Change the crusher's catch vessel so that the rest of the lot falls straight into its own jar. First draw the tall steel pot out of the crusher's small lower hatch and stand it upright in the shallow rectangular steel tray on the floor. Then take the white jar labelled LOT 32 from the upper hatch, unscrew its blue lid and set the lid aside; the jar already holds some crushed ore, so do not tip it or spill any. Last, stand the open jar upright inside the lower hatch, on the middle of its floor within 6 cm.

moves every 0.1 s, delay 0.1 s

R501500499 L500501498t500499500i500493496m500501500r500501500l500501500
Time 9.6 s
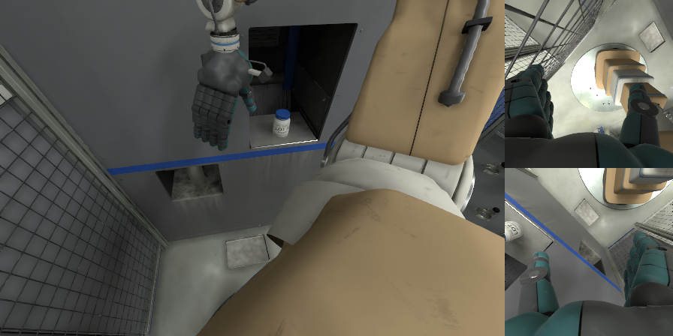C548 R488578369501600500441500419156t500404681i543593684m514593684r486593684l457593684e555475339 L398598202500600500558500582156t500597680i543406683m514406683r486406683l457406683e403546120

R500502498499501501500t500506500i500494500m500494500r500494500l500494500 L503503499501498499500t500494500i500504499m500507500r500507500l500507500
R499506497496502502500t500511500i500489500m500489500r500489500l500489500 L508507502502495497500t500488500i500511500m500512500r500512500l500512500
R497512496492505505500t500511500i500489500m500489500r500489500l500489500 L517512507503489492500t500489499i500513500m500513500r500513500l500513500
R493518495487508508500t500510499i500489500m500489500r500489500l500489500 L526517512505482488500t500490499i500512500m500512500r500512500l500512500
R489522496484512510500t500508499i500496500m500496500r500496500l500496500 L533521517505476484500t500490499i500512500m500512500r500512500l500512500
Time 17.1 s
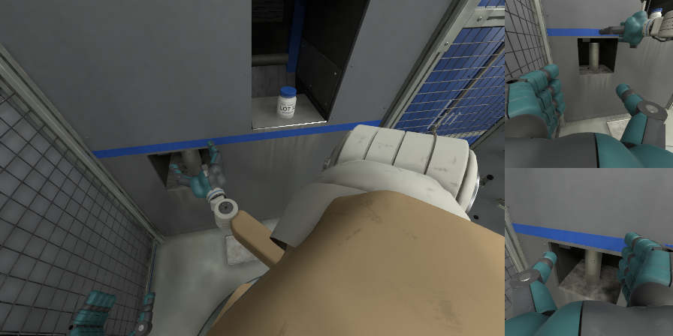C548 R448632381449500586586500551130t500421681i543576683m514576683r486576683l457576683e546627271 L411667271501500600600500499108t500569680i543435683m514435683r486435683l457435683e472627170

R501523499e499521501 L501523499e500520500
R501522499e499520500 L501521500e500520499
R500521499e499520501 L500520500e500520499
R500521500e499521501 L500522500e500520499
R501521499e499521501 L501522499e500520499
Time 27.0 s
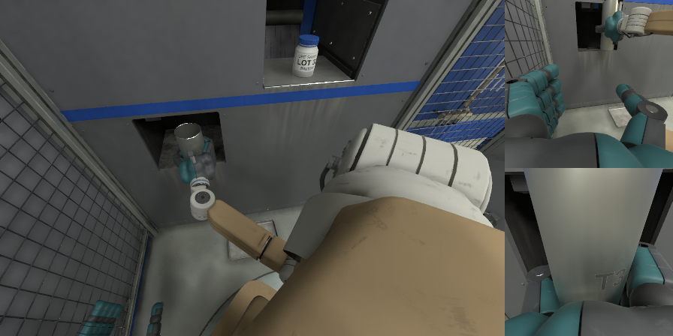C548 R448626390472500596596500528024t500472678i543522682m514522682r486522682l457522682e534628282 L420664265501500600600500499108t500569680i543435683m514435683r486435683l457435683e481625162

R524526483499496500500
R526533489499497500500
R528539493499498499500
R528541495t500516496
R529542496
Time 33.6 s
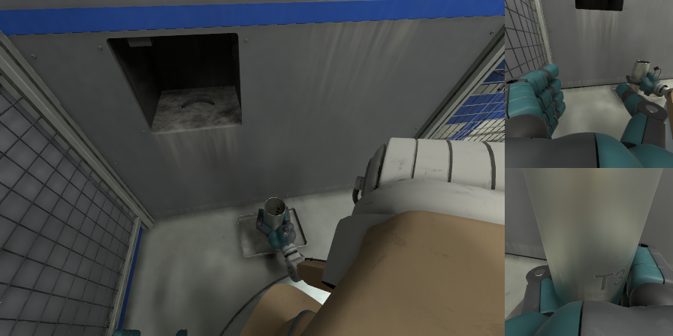C548 R520696362462500592592500538023t500472678i543521682m514521682r486521682l457521682e570623274 L441661250501500600600500499108t500569680i543435683m514435683r486435683l457435683e497618146

R500506500
R501506500
R500506500
R500499500
L500501500
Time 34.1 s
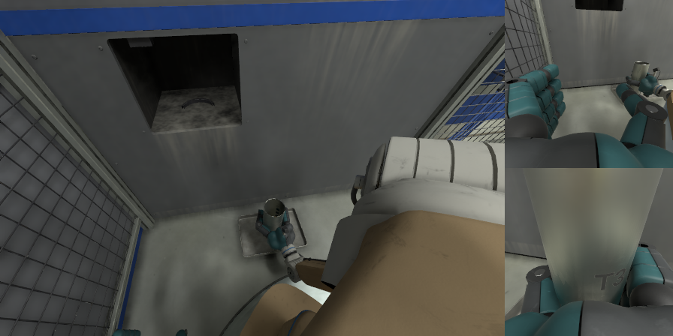C548 R520698363462500592592500538023t500472678i543521682m514521682r486521682l457521682e567624276 L441661250501500600600500499108t500569680i543435683m514435683r486435683l457435683e497618146

hold
R500500500
Rt500514497i500491498m500491498r500491498l500491498
hold
R500501500500500500500t500509499i500495499m500495499r500495499l500495499
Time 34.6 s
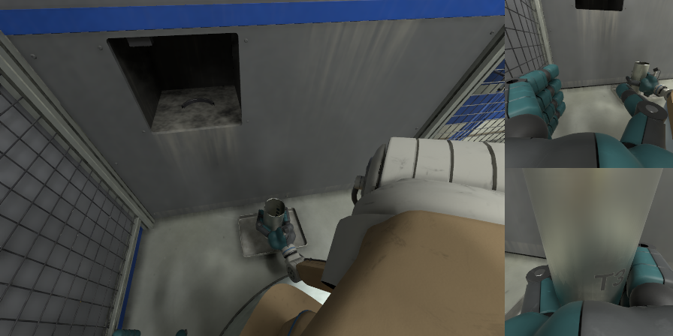C548 R520698362462500592592500538024t500472678i543521682m514521682r486521682l457521682e569623275 L441661250501500600600500499108t500569680i543435683m514435683r486435683l457435683e497618146

Rt500502500i500499500m500499500r500499500l500499500
Rt500500499i500501500m500501500r500501500l500501500
Rt500500499i500501499m500501499r500501499l500501499
R501501499t500500499i500502499m500502499r500502499l500502499
Rt500499500i500502500m500502500r500502500l500502500
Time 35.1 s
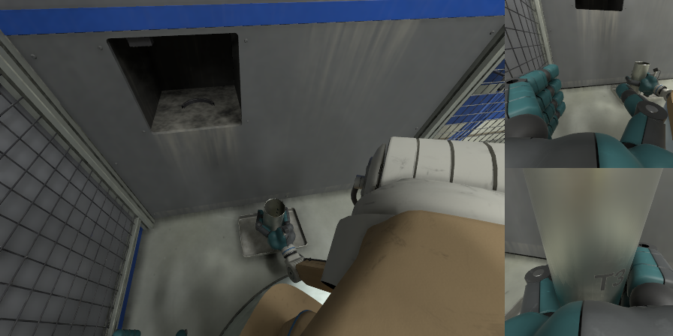C548 R520698362462499592592500538029t500469678i543523682m514523682r486523682l457523682e568624276 L441661250501500600600500499108t500569680i543435683m514435683r486435683l457435683e497618146

R501501499t500492501i500511501m500511501r500511501l500511501
R501501499t500483501i500517501m500517501r500517501l500519501
R502501497t500474501i500524501m500523501r500522501l500521501
R502501496500500500500t500475501i500521501m500521501r500521501l500520501
R502501494t500479501i500519501m500519501r500519501l500519501
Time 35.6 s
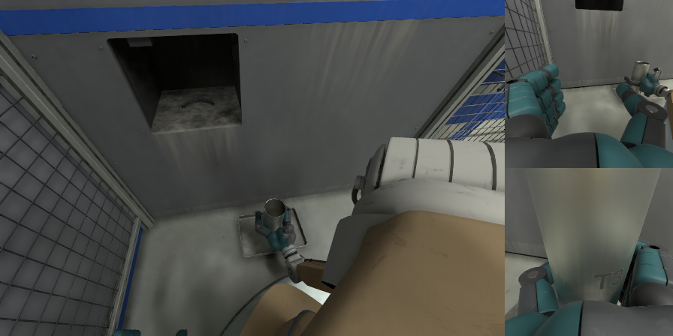C548 R521697361462500592592500538065t500452680i543543683m514543683r486543683l457543683e569623275 L441661250501500600600500499108t500569680i543435683m514435683r486435683l457435683e497618146

R503501492t500481500i500518500m500518500r500518500l500518500
R504501490t500483500i500517500m500517500r500517500l500517500
R504501491t500489500i500511500m500511500r500511500l500511500
R503501494t500494500
R502501497t500498500
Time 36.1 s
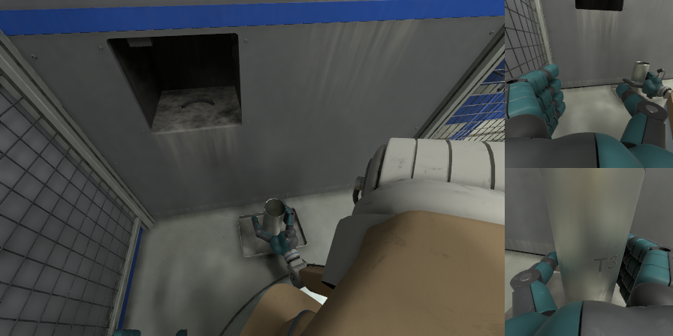C548 R522698357462500592592500538112t500429681i543567684m514567684r486567684l457567684e570623272 L441661250501500600600500499108t500569680i543435683m514435683r486435683l457435683e497618146

hold
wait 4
R500501501
hold
hold
R500501500
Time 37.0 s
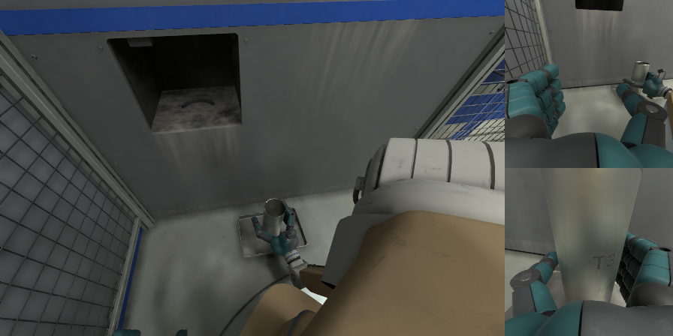C548 R523698357462500592592500538114t500429681i543568684m514568684r486568684l457568684e570623272 L441661250501500600600500499108t500569680i543435683m514435683r486435683l457435683e497618146

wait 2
R499498501 L500498500
R499494501e502494499 L499494500e500495500
R499491500e500490500 L499491500e500491500
R499488500e500487499 L500488500e500488501
R500486500500500500500e502485498 L500486500500500500500e502487500
R500482500e502482498 L500481500e501484500
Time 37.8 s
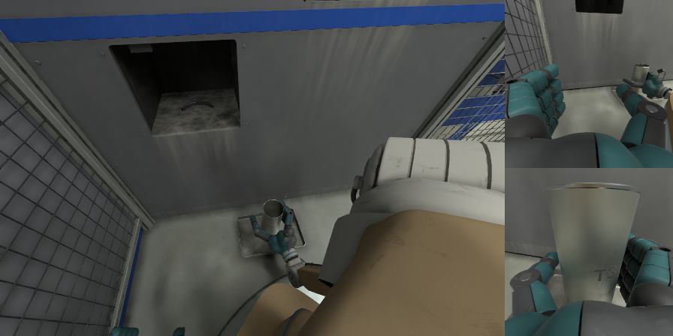C548 R520698358462500592592500538114t500429681i543568684m514568684r486568684l457568684e568623273 L439661252501500600600500499108t500569680i543435683m514435683r486435683l457435683e496619147

R500479500e503480498 L500479500e502481500
R499476501e504478496 L500476500500500501500e502480500
R500474500500500501500e507477494 L500474500e503480499
R500475500e507478494 L500475499e503480499
R500477500e506479495 L500477499e502481499
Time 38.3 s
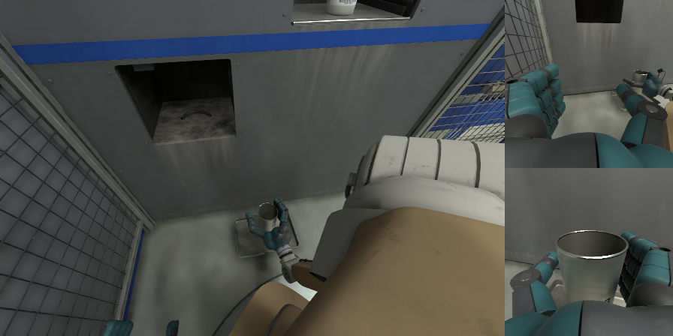C548 R515697362462499592592501538114t500429681i543568684m514568684r486568684l457568684e565624275 L434660255501499600600501499108t500569680i543435683m514435683r486435683l457435683e493620151

R499479500e503480497 L500479500501500500500e501482500
R500481499e502480498 L500481500e501482501
R500480500e502480498 L500480500e501481500
R500481500e501480499 L500481499e501481500
R501481500e501480498 L501481499e501481500
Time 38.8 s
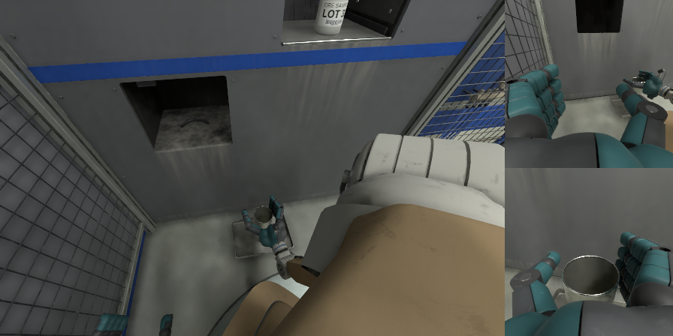C548 R511697365462499592592501538114t500429681i543568684m514568684r486568684l457568684e562625276 L429660258501499600600501499108t500569680i543435683m514435683r486435683l457435683e489622154

R501479499e503479497 L501480499e501480500
R501480499e502479498 L500480500e501480500
R500480500e502479498 L500479500e501480500
R500480500e501480499 L500480500e501481500
R500479500e502479498 L500479500e501480500
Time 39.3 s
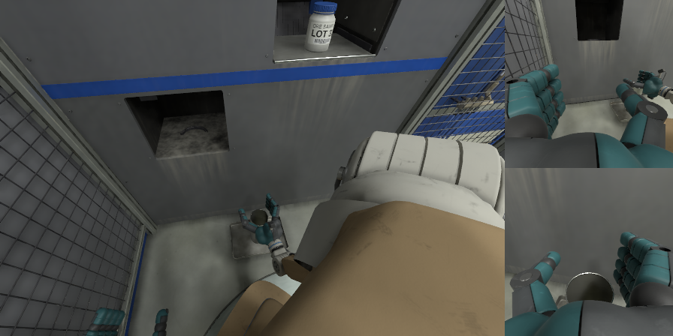C548 R507698368462499592592501538114t500429681i543568684m514568684r486568684l457568684e558626279 L425661261501499600600501499108t500569680i543435683m514435683r486435683l457435683e486623157

R500480500e501479499 L500480499e501480500
R500481500e501479499 L501481499e501480500
R500480499e503479498 L501480499e501480500
R500479499e502479498 L500479500e501480500
R501479500e503478498 L500479500e501480500
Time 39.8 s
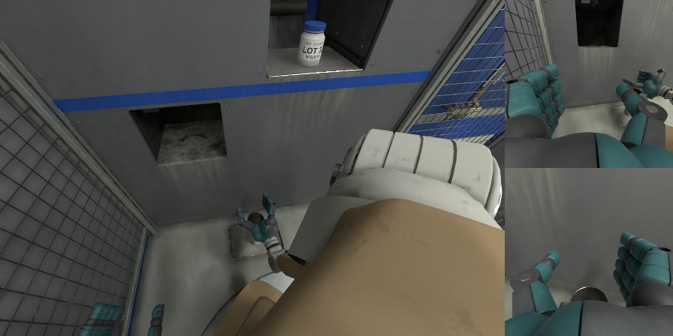C548 R503698371462499592592501538114t500429681i543568684m514568684r486568684l457568684e555627281 L421661264501499600600501499108t500569680i543435683m514435683r486435683l457435683e483625160

R501480500e502479499 L500480499e500480500
R501481500e501479499 L500481499e500480500
R500480500e502479498 L500480499e501480500
R500480500e502479498 L501480500e501480500
R500480499e502479498 L501480500e501480500
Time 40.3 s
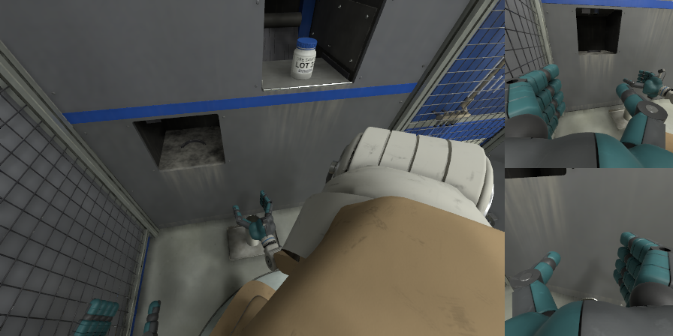C548 R500699373462500592592501538114t500429681i543568684m514568684r486568684l457568684e552627283 L418661266501499600600501499108t500569680i543435683m514435683r486435683l457435683e480625162

R500480499e502479498 L500480499e501480500
R501481500e501479499 L500481499e500480500
R501482500e501479499 L500482499e500480500
R500481500e502480499 L500481499e500480500
R500481499500500499500e502480498 L501481499e501480500
